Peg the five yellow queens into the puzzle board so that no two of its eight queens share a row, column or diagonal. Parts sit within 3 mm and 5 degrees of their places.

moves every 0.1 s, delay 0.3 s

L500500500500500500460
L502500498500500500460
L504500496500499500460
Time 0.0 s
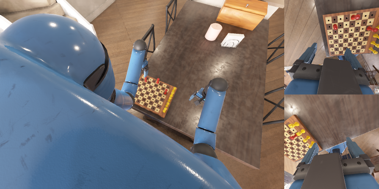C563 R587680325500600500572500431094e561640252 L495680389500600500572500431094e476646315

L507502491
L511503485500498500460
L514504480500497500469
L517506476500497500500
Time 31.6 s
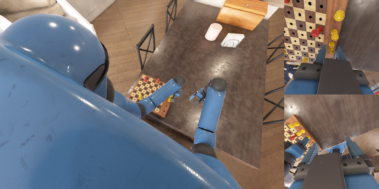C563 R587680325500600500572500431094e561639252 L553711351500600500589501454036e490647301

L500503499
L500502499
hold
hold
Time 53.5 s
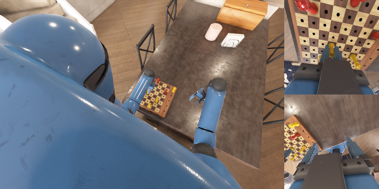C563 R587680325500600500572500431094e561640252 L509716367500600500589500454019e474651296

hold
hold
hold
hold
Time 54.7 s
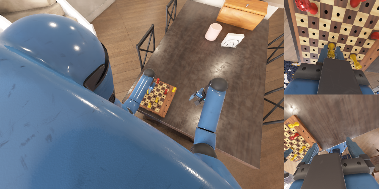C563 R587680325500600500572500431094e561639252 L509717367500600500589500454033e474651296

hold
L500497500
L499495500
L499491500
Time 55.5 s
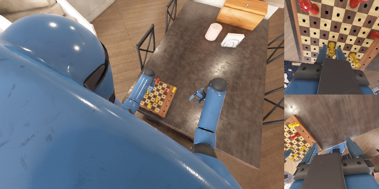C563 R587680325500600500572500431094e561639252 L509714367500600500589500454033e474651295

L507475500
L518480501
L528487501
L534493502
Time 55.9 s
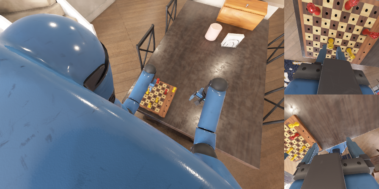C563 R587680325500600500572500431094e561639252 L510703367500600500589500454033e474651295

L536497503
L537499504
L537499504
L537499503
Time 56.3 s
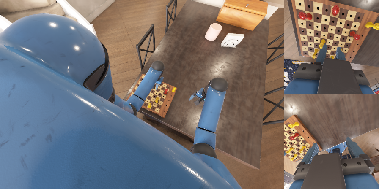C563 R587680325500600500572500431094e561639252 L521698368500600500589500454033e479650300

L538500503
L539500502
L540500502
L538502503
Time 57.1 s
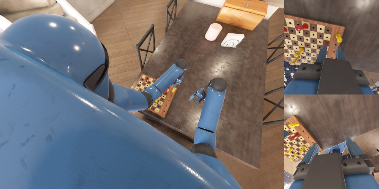C563 R587680325500600500572500431094e561639252 L557699371499600500589500454033e499641314

L502522501
L500519501
L499515500
L499510500
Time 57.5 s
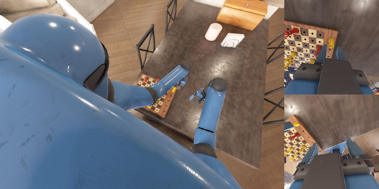C563 R587680325500600500572500431094e561639252 L564706372499600500589500454033e506636318

L499507500
L499505500
L500504500
L500503500
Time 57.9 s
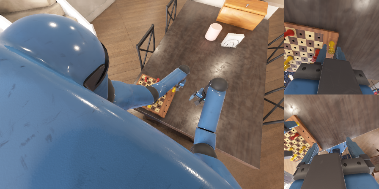C563 R587680325500600500572500431094e561639252 L564713372500600500589500454033e507635319

L500502499
L500501499
hold
hold
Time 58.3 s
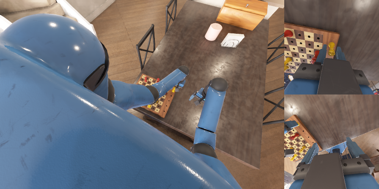C563 R587680325500600500572500431094e561639252 L563714372500600500589500454033e507635319

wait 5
L500501501
L500503501
L501504501
L501504501
hold
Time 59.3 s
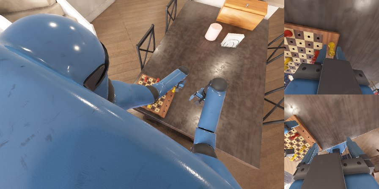C563 R587680325500600500572500431094e561639252 L564715372500600500589500454033e507635319

hold
hold
hold
L500500500500500500467
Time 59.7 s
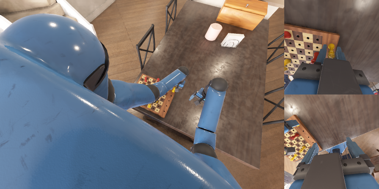C563 R587680325500600500572500431094e561639252 L564716372500600500589500454033e508634320

hold
hold
hold
hold
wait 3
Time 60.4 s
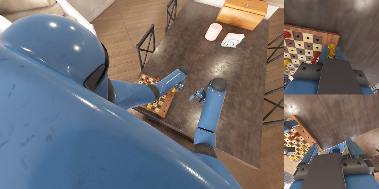C563 R587680325500600500572500431094e561639252 L564717372500600500589500454020e508634320

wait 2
L499498500
L499496500
L499493499
L498490499
L499487500
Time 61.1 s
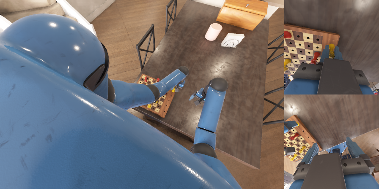C563 R587680325500600500572500431094e561639252 L564716372500600500589500454019e508634320

L500484501
L500482499
L500480498
L500477498
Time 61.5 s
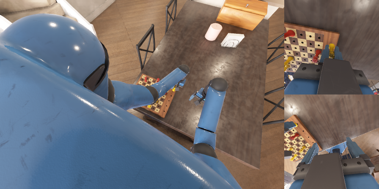C563 R587680325500600500572500431094e561639252 L563711372500600500589500454019e506635319

L500475499
L497474500
L492475502
L483479505
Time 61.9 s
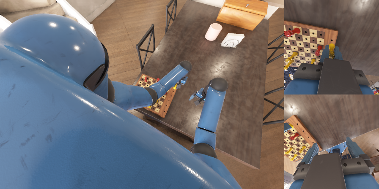C563 R587680325500600500572500431094e561639252 L563702372500600500589500454019e505637317

L475484507
L469490507
L466496506
L465498506
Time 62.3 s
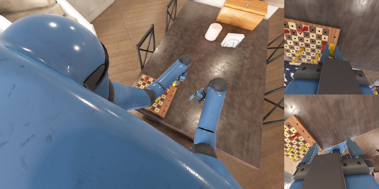C563 R587680325500600500572500431094e561639252 L558692373500600500589500454019e502638317

L464499506
L464500507
L465500507
L465500507
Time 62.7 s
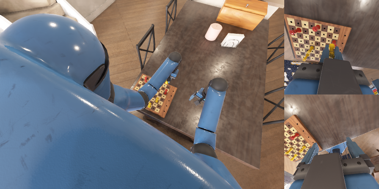C563 R587680325500600500572500431094e561639252 L543690376500600500589500454019e494642315

L465501507
L465500507
L465500506
L467499506
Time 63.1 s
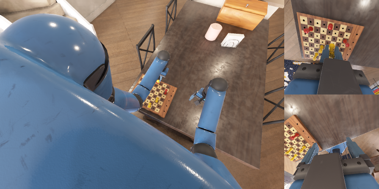C563 R587680325500600500572500431094e561639252 L527690379500600500589500454019e487645312

L468500506
L468503507
L468507506
L471511505
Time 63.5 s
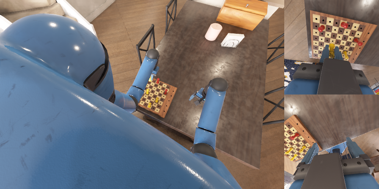C563 R587680325500600500572500431094e561639252 L512690382500600500589500454019e481647311

L475515505
L480518504
L485519503
L489520502
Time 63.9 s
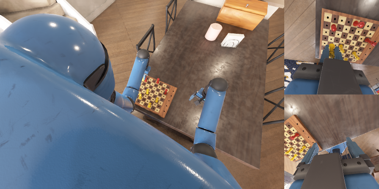C563 R587680325500600500572500431094e561639252 L499694385500600500589500454019e476648309

L492519502
L495517501
L497514501
L499512500
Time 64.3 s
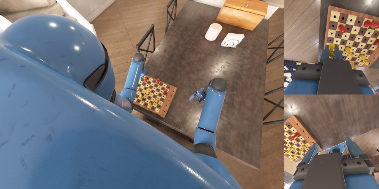C563 R587680325500600500572500431094e561639252 L492703386500600500589500454019e474648309

L500510500
L500507500
L500504500
L500503499
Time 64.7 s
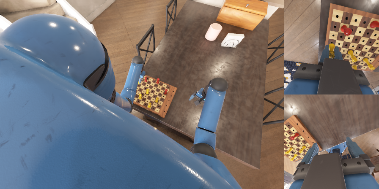C563 R587680325500600500572500431094e561639252 L491709387500600500589500454019e474648309

L500504499
L500504499
L500502499
hold
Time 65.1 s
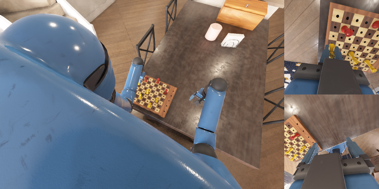C563 R587680325500600500572500431094e561639252 L491711386500600500589500454019e474648309

hold
L499500500
hold
hold
hold
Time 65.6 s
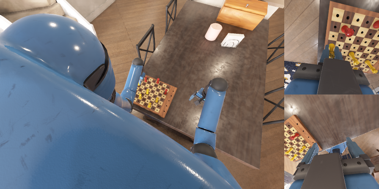C563 R587680325500600500572500431094e561639252 L491712386500600500589500454019e474648308

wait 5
L501501499
hold
L500501499
L500501500
L500501500
hold
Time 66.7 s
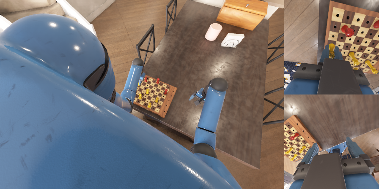C563 R587680325500600500572500431094e561639252 L491713386500600500589500454019e474648308

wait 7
L499501500
hold
L500501500
L500502500
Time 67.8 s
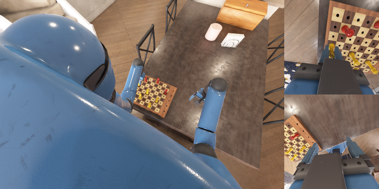C563 R587680325500600500572500431094e561639252 L491713386500600500589500454019e474648308

L500502500
L501502500
L501502500
hold
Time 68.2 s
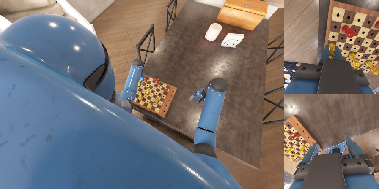C563 R587680325500600500572500431094e561639252 L491714386500600500589500454019e474648308

hold
hold
L500501500
L500502500
L500503500
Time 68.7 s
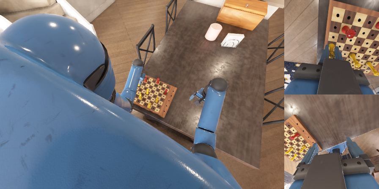C563 R587680325500600500572500431094e561639252 L491715386500600500589500454019e474648309

L500504500
L500504500
L500503500
L499502499
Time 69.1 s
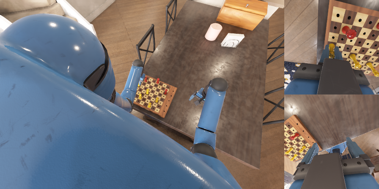C563 R587680325500600500572500431094e561639252 L491716386500600500589500454019e474648309

hold
hold
hold
hold
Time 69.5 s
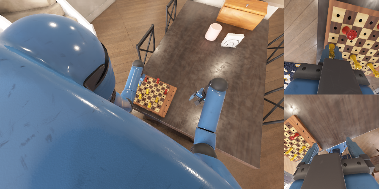C563 R587680325500600500572500431094e561639252 L491717387500600500589500454019e474648309

hold
hold
hold
L500501499500500500523
L500500499
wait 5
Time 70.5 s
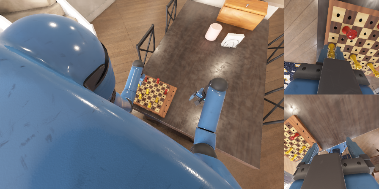C563 R587680325500600500572500431094e561639252 L491717386500600500589500454035e474648308

hold
L500495500
L500490501
L500484501
L499478501
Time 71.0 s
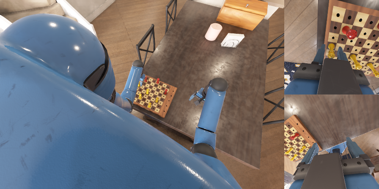C563 R587680325500600500572500431094e561639252 L491717386500600500589500454042e474648309

L499473500
L500470498
L497469496
L494470495
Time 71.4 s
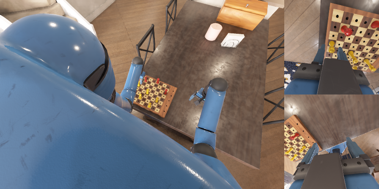C563 R587680325500600500572500431094e561639252 L491708387500600500589500454042e474648308

L494473495
L495476496
L497482497
L498488498
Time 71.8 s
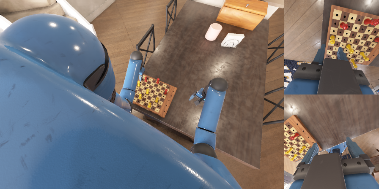C563 R587680325500600500572500431094e561639252 L489695385500600501589500454042e473649307

L499494499
hold
hold
hold
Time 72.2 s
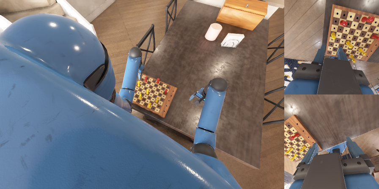C563 R587680325500600500572500431094e561639252 L488688384500600500589500454042e473649307

hold
hold
hold
hold
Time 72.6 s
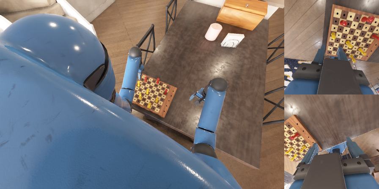C563 R587680325500600500572500431094e561639252 L488688384500600500589500454042e473649307

hold
hold
hold
hold
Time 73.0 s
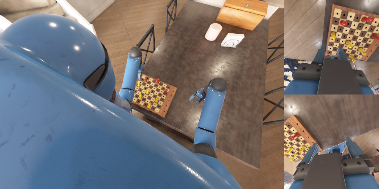C563 R587680325500600500572500431094e561639252 L488688384500600500589500454042e473649307

done
